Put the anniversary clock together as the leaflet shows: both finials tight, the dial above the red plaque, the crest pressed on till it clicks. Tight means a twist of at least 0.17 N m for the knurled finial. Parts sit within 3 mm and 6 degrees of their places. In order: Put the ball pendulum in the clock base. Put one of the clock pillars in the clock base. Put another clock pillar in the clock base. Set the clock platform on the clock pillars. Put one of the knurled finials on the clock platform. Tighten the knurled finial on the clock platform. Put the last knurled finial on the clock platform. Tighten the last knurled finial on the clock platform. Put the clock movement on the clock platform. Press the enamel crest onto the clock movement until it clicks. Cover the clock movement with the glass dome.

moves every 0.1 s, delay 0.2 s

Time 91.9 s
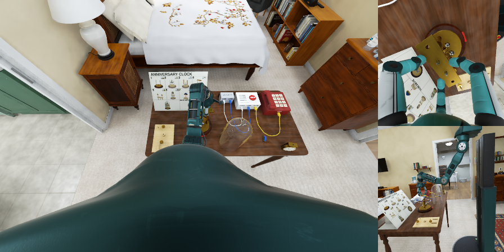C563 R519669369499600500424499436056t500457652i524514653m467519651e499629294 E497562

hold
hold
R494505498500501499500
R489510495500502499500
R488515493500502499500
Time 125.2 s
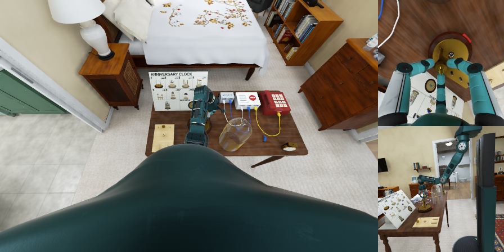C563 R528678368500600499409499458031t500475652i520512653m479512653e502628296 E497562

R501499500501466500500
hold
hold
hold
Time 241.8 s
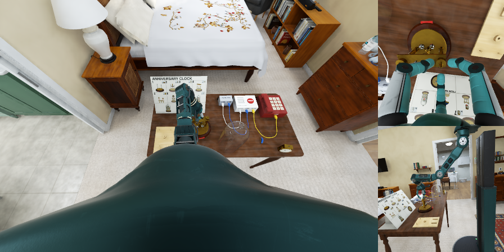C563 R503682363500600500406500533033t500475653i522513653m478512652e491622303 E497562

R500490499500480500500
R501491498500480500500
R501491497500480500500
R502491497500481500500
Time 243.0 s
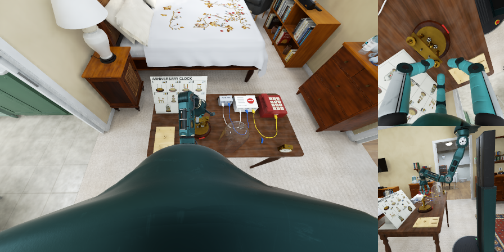C563 R508670354500600501413501450033t500475653i522513653m478512652e494636283 E497562

R526492452500500500500
R528492450499502500500
R530491450499504500500
R531491451499506500500
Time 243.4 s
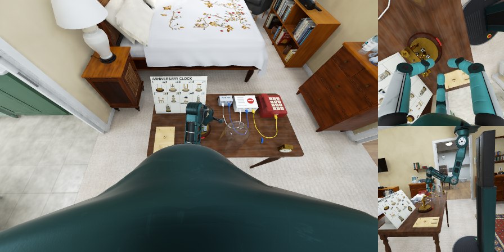C563 R517668338500600501420501441033t500475653i522512653m478512652e496641269 E497562

R529492454499509500500
R525495459499511500500
R517496471499510500500
R509498482499507499500
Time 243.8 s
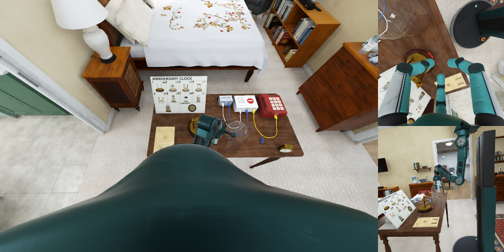C563 R529664318500600501415500447033t500475653i522512653m478512652e497643256 E497562

R504499492499504499500
R501501496
hold
R500500500500500500500
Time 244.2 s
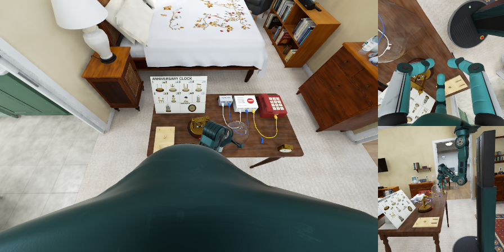C563 R534663309500600500410500457033t500475653i522513653m478512652e496643252 E497562

hold
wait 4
R500500501
hold
hold
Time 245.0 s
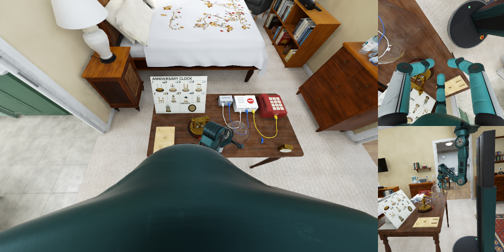C563 R534663309500600500410500457033t500475653i522513653m478512652e496643252 E497562

hold
B500500499
B500500495
B500500488
B500500480
B500500473
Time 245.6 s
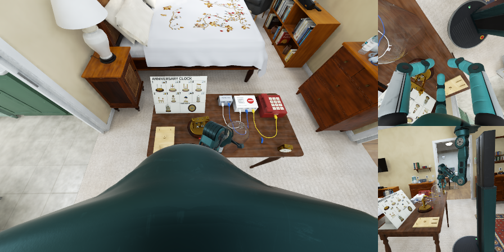C563 R534663309500600500410500457033t500475653i522513653m478512652e496643252 E497562

B500500466
B500500460
B500500454
B500500448
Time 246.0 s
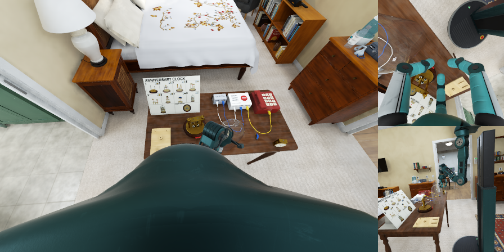C563 R534663309500600500410500457033t500475653i522513653m478512652e496643252 E497562

B500500442
B500500437
R501500499 B500500432
B500500427
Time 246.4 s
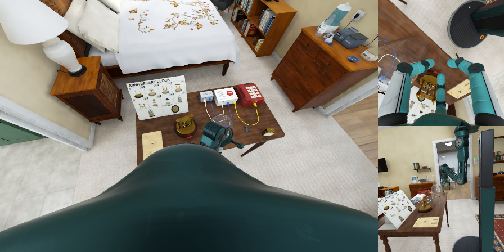C563 R534663309500600500410500457033t500475653i522513653m478512652e496643252 E497562

B500500423
B500500420
B500500417
B500500414
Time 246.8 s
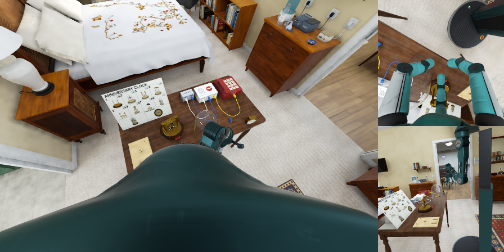C563 R534663309500600500410500457033t500475653i522513653m478512652e496643252 E497562

B500500412
B500500411
B500500410
B500500409
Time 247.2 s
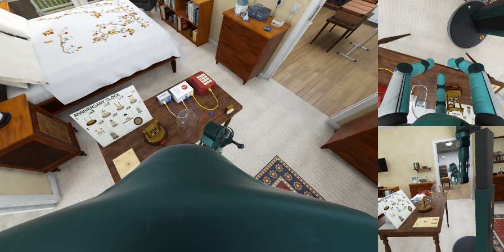C563 R534663309500600500410500457033t500475653i522513653m478512652e496643252 E497562

R500500500500501500500 B500500409
B500500410
R500500500500500500500 B500500412
B500500414
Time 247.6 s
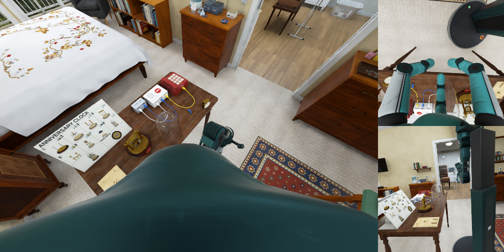C563 R534663309500600500409500457033t500475653i522513653m478512652e496643252 E497562

B500500416
B500500419
B500500422
B500500427
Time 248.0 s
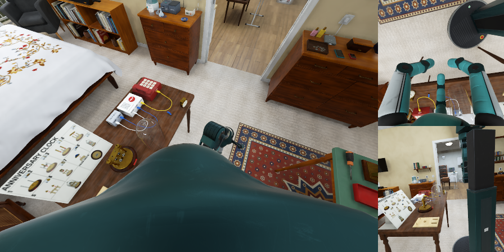C563 R534663309500600500409500457033t500475653i522513653m478512652e496643252 E497562

B500500432
B500500436
B500500441
B500500447
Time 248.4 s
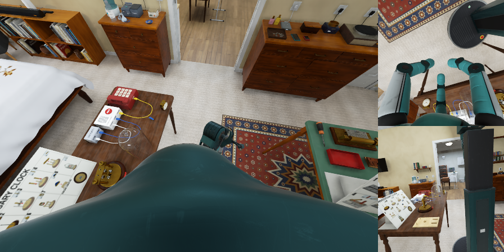C563 R534663309500600500409500457033t500475653i522513653m478512652e496643252 E497562

B500500454
R499500501 B500500460
B500500466
B500500472
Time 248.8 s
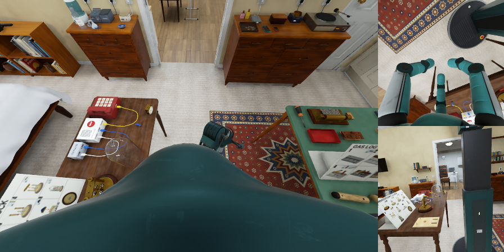C563 R534663309500600500409500457033t500475653i522513653m478512652e496643252 E497562

B500500479
B500500487
B500500494
B504500499
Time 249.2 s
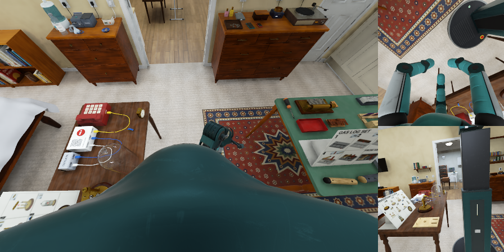C563 R534663309500600500409500457033t500475653i522513653m478512652e496643252 E497562

R499500500 B513500500
R499500501 B525500500
B537500500
B547500500
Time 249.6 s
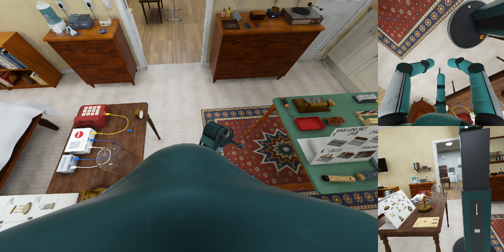C562 R534663310500600501409500457033t500475653i522513653m478512652e496643253 E497562

B556500500
B563500499
B567500499
B570500499
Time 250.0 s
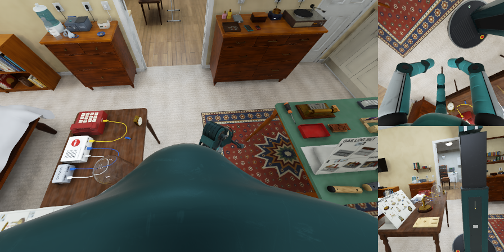C563 R534663309500600500409500457033t500475653i522512653m478512652e496643252 E497562

B571500499
B570500499
B566500499
B561500499
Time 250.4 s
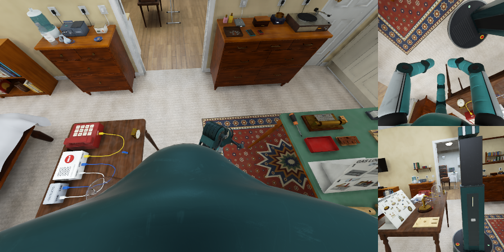C563 R534663309500600500409500457033t500475653i522513653m478512652e496643252 E497562

B553500499
B545500499
B534500500
B523500500
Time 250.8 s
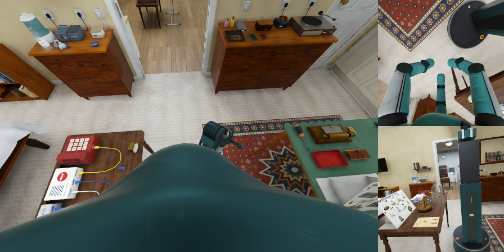C563 R534663309500600500409500457033t500475653i522512653m478512652e496643251 E497562

B511500500
B503500506
B499500518
B499500534
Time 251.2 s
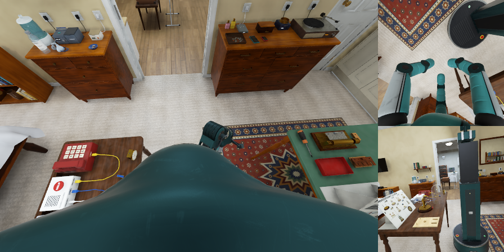C563 R534663308500600500409500457033t500475653i522512653m478512652e496643251 E497562

R499500500500499500500 B500500549
B500500561
B500500570
R499500501 B500500576
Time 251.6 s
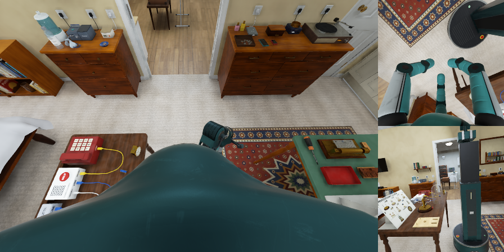C563 R534663309500600500410500457033t500475653i522513653m478512652e496643253 E497562

B500500578
B500500576
B500500570
B500500563
